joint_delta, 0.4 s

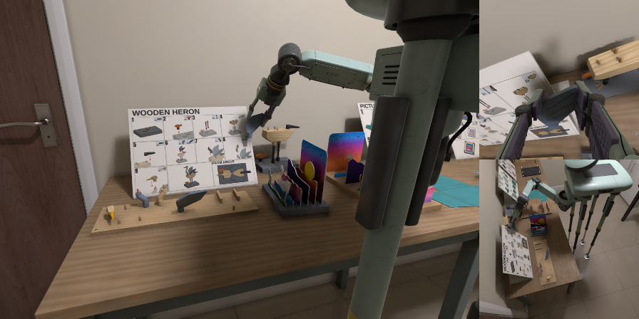R joints 48 103 -67 120 -99 81 88, 734 152 231, 59 22 -78, -8 -94 -32, 44. Torso joints 618. Base. Camera -156 398 364, 93 -19 -31, -20 -98 1

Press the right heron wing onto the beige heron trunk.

R551479512401523479336491 B500500500
